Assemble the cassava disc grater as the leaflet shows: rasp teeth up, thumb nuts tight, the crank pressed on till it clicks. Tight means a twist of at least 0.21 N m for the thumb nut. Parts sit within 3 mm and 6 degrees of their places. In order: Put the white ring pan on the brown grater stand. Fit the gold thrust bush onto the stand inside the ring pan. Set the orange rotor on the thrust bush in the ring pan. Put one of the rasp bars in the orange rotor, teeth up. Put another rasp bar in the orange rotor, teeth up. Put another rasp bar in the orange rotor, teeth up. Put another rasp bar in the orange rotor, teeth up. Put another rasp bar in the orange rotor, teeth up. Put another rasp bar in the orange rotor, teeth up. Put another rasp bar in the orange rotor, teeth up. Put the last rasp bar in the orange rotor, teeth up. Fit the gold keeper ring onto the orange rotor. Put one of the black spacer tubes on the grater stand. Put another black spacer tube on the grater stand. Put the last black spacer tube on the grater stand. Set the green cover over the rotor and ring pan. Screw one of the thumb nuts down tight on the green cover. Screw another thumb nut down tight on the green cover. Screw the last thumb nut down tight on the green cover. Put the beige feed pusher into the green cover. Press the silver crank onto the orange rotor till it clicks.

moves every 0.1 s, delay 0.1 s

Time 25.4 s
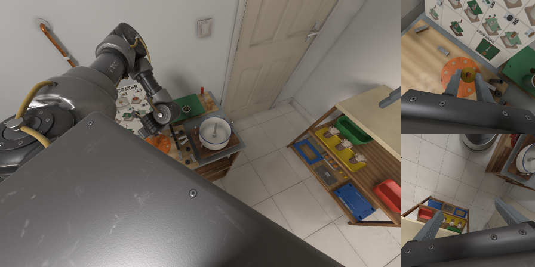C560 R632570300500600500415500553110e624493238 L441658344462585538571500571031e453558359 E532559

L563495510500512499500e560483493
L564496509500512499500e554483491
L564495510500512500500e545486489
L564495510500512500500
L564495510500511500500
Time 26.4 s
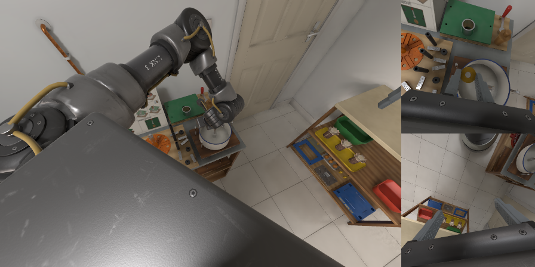C560 R632571300500600500415500553110e625493238 L511653354482585549594500534031e497548347 E532559

L530503505501506499500
L515508503e503511498
L505508501500501499500
hold
hold
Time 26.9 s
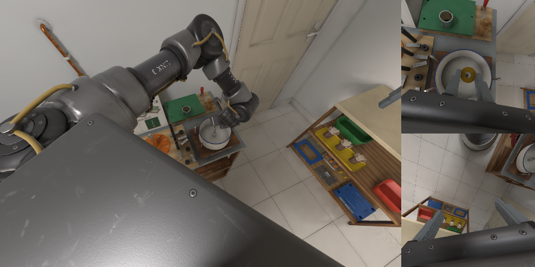C560 R632570300500600500415500553110e625493238 L522655356486585551596500528031e500551344 E532559

hold
hold
hold
L499502499
L499504498
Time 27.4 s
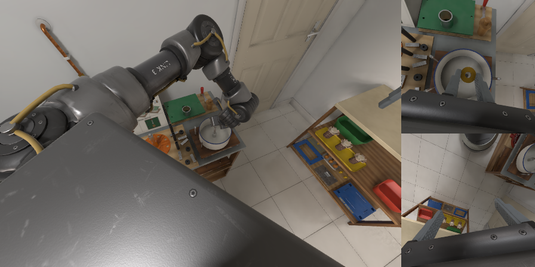C560 R632570300500600500415500553110e624493238 L522655356486585551596499528031e500551345 E532559

L499505498
L500505499
L500506499
L500505500
L500503500
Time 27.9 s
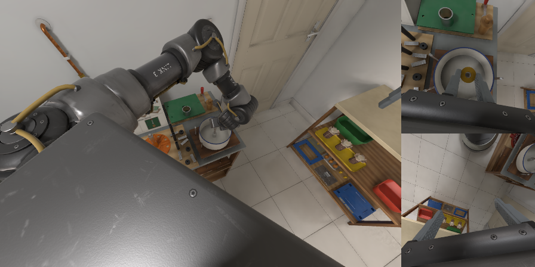C560 R632570300500600500415500553110e624493238 L522658356486585551596500528031e500554344 E532559

hold
hold
hold
L500510500
L500521500
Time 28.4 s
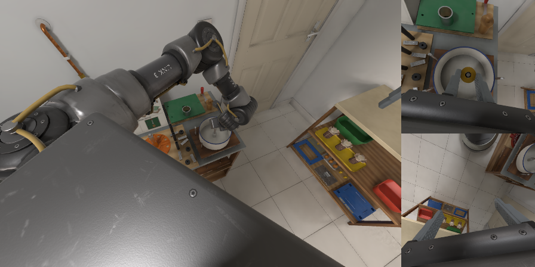C560 R632570300500600500415500553110e625493238 L522660356486585551596500528031e501555344 E532559

L499529500
L500532500e497531496
L500534500e491537497
L499532500e488537497
L499525500e492527496
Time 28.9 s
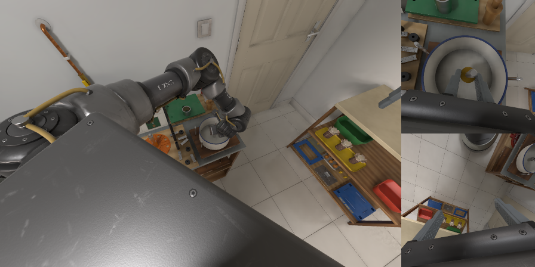C560 R632571300500600500415500553110e624493238 L522678356485585551596500528031e498573342 E532559

L500518500e495520496
L500512500e494515498
L499509500e494512499
L500505500e497507499
hold
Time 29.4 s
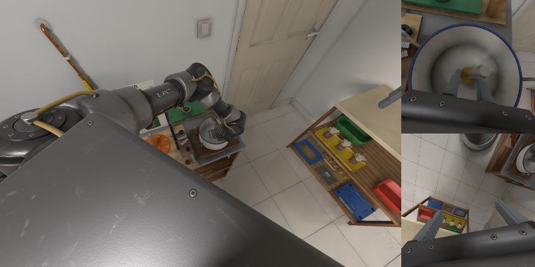C560 R632570300500600500415500553110e624493238 L522684356486585551596499528031e495580340 E532559

hold
hold
L499500500500500500514
hold
hold
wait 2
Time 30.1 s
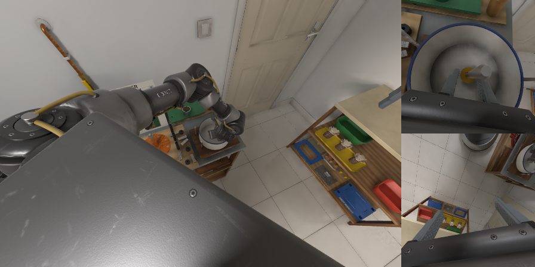C560 R632570300500600500415500553110e624493238 L522685356486585551596499528045e495580340 E532559

hold
L501492499
L500480499
L500465500
L501450501e502460512
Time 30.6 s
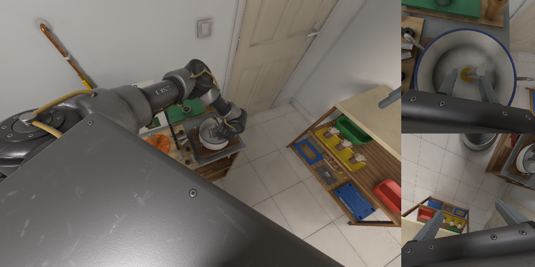C560 R632570300500600500415500553110e624493238 L522676356486585551596499528045e494575343 E532559

L498443500e509442510
L492442499e510435506
L479450497498500500503e495440510
Re500500501 L464463494494500499500e471454517
L450480492490499499500e453474523
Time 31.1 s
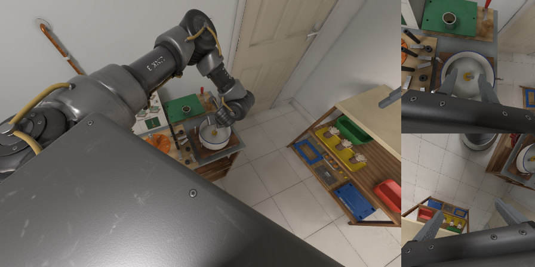C560 R632570300500600500415500553110e624493238 L513649355488587548596499527048e491545350 E532559

L441495490488499498494e438488525
L438506489488500497500e432497522
L438510489489500497500e421508518
L439510488489500497500e408517513
L440510488489500497500e399522502
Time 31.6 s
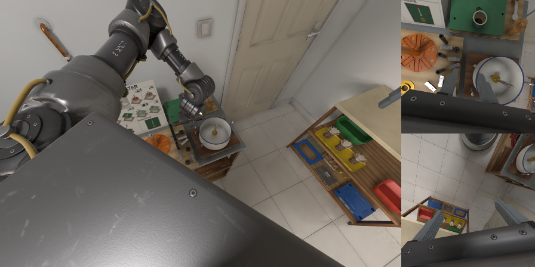C560 R632571300500600500415500553110e625493237 L481651349492595529596499527042e451546360 E532559

L439510489489500497500e395524488
L439508490490500497500e399516477
L438508489490500498500e407509468
L440508489489500497500
L445508489490500497500
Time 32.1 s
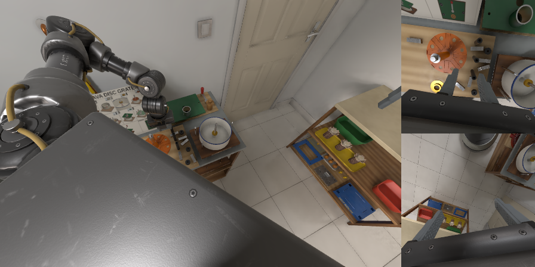C560 R632571300500600500415500553110e625493237 L449656343497600509596500527042e400554346 E532559

L455506491492500498500e448503462
L467507493494500499500e467503473
L481511497
L493511499499500500500
hold
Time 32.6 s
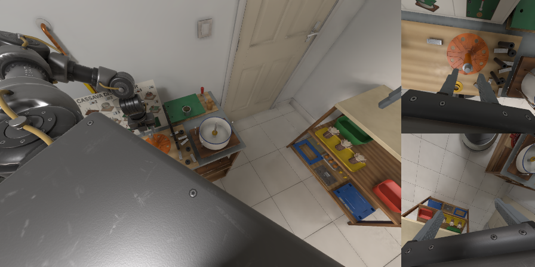C560 R632570300500600500415500553110e625493238 L433661340500600500596500527042e384555334 E532559

hold
hold
hold
L499500500
L500502500
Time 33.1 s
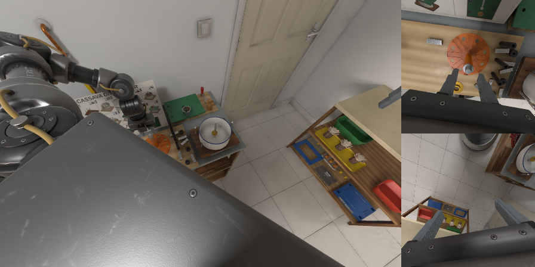C560 R632570300500600500415500553110e625493238 L433661340500600500596500527042e384555334 E532559

L500511501
L500521501
L500527500
L500528500
L500522500
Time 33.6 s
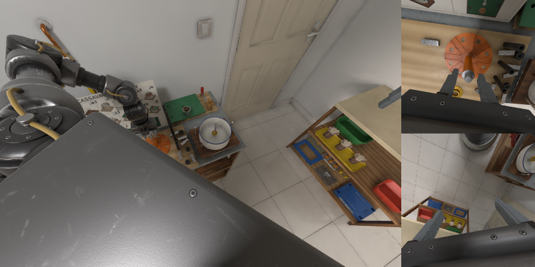C560 R632570300500600500415500553110e625493238 L433672340499600500596501527042e388560337 E532559

L500515499500500499474
L500507499
hold
hold
hold
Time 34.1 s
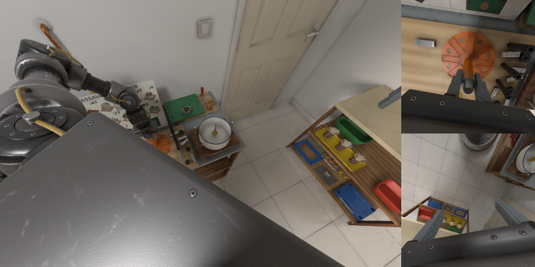C560 R632570300500600500415500553110e625493238 L433676340500600500596500527026e389562338 E532559

hold
L500497500
L500486500
L501472500
L502458500
L505449500
L515452502e500482501
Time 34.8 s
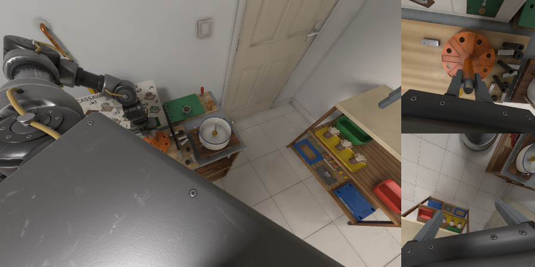C560 R632570300500600500415500553110e625493237 L433663340500600500596500527026e384555334 E532559

L527463504
L542473508
L555479511
L561480512500500500500
L562480510
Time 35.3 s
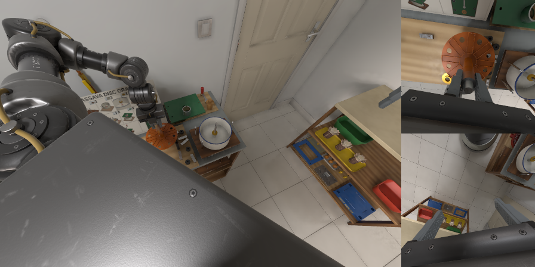C560 R632570300500600500415500553110e625493237 L454646343500600500596500527026e403549348 E532559

L563479510
Re500500501 L560480509e560486521
L560480509501499499500e560484515
L560480510e561478510
L561480511e559477506
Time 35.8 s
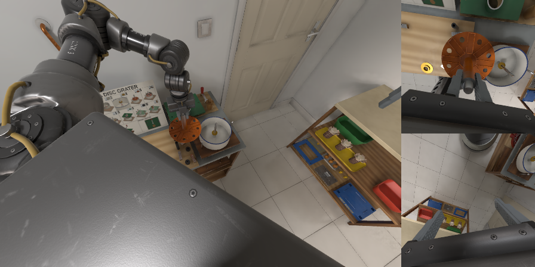C560 R632570300500600500415500553110e625492238 L487635349500600500596500529026e436541359 E532559

L561479510e559481501
L558481509e554487498
L552483508e548486495
L539491507e540485493
L526501505e527495495
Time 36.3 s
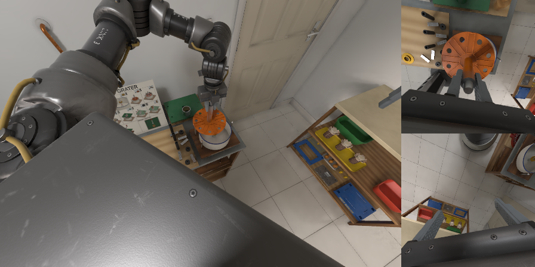C560 R632571300500600500415500553110e624493237 L517627354500600500596500528026e463533358 E532559

L512512503e516508498
L503518501e508513500
L499513501e504509500
Le500501500
L500498499
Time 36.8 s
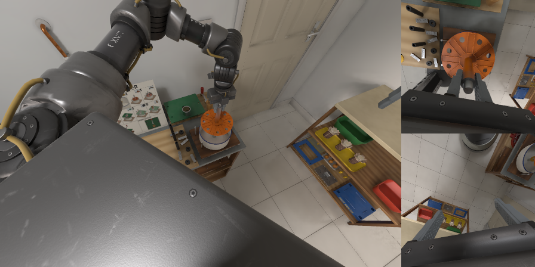C560 R632571300500600500415500553110e625493237 L522634355500600500596500528026e468537357 E532559

hold
hold
hold
L498501499
L498504499500499500500
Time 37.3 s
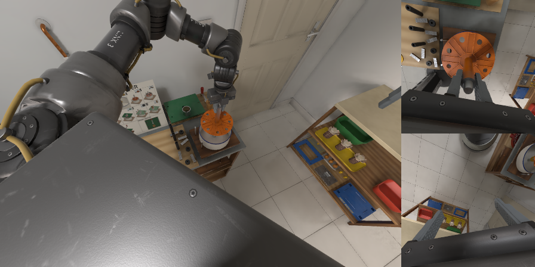C560 R632571300500600500415500553110e625493238 L522633356501600500596499528026e467537357 E532559

L498505499
L499504499
L500504499
L500504499
hold
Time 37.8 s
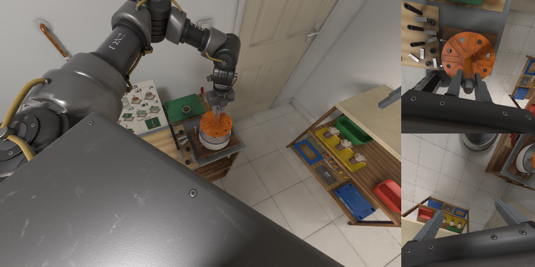C560 R632570300500600500415500553110e625493238 L522637355501600500596499529026e468539358 E532559

hold
hold
hold
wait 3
L499507499
L499518499
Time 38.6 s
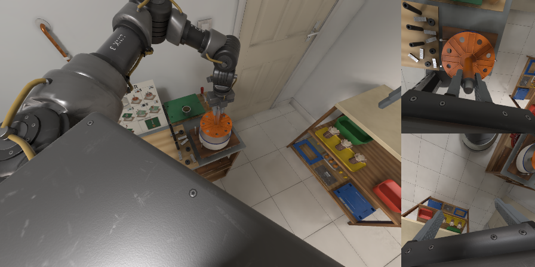C560 R632571300500600500415500553110e625493237 L522637355501600500596499529026e468540358 E532559

L499526500
L499529500
L499531499
L499529499
L499522499
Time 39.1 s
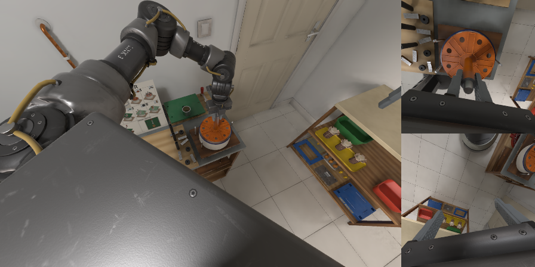C560 R632571300500600500415500553110e624493237 L522653355501600500596499529026e470552357 E532559

L499515499
L499510499
L499507499
L499504499
hold
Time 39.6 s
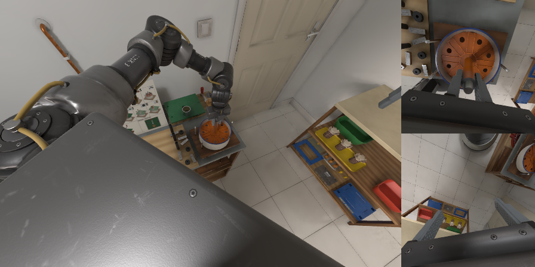C560 R632571300500600500415500553110e624493237 L522661355501600500596499529026e471556356 E532559

hold
L499500499500500501515
hold
hold
hold
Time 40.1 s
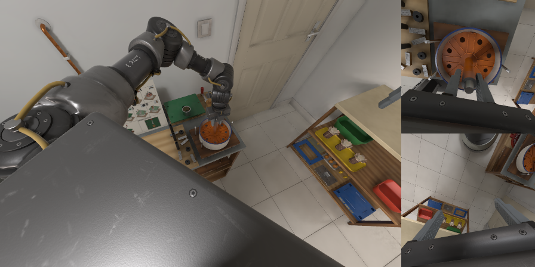C560 R632571300500600500415500553110e625493238 L522661355500600500596500529041e472556357 E532559

L500498500e500495500
L500487500e498487501
L500475499e494481502
Re500501499 L499463499e492474503
L497456499500499500487e488470504
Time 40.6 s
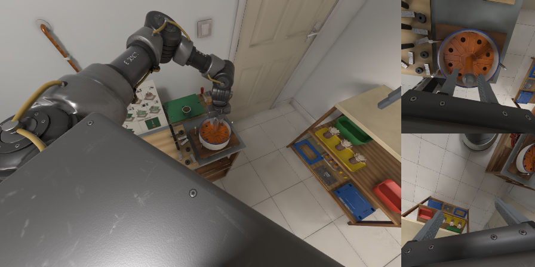C560 R632571300500600500415500553110e625493237 L521654355500600500596500529041e470549357 E532559

L489465499500492500500e484476503
L480482499499483500500
L472504500499474500500
L465522499500467500500
L461533499500464500500
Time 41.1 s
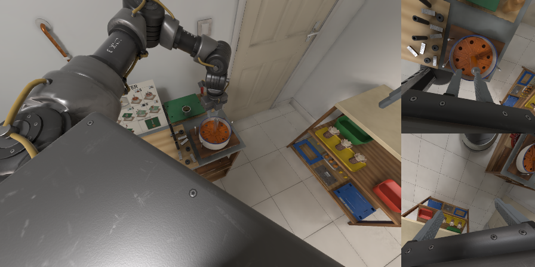C560 R632570300500600500415500553110e625493238 L512644355500600500583500556028e457546360 E532559

L460536499500464500500
L459536498500464500500e465524499
L459535497500464500500
L459535497500463500500
L460534498500464500500
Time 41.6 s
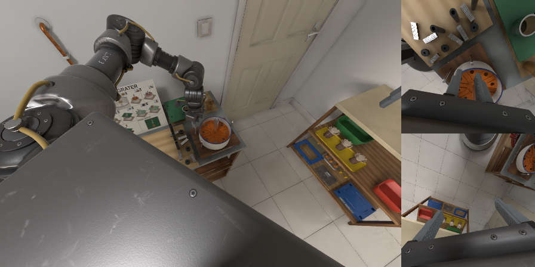C560 R632570300500600500415500553110e624492238 L490663354500600500528500596028e438560358 E532559

L459535498499464500500
L461535498500465500500
L470533498500472500500e479519490
L479531499500480500500e489516492
L490527499500489500500
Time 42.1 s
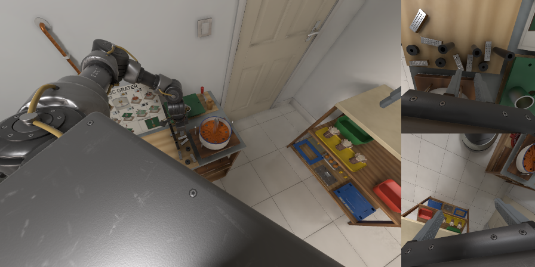C560 R632570300500600500415500553110e625493238 L471682353500600500467500595028e425572353 E532559

L496523499
L499513500
hold
hold
hold
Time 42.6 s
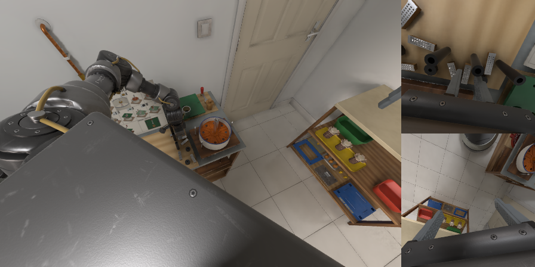C560 R632571300500600500415500553110e625493238 L468690353500600500462500592028e425577352 E532559

L500508500
L501517501
L501518501
L501514500501500500480
L500507499
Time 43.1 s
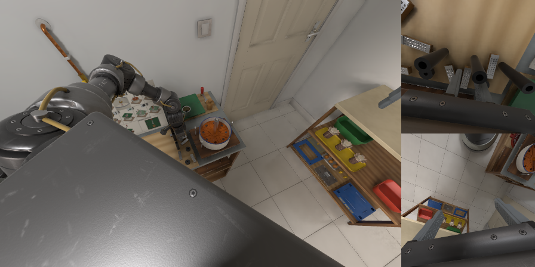C560 R632571300500600500415500553110e625493238 L469697353500600500462500592028e427581351 E532559

L499502499
hold
hold
hold
L500498500
L500487500
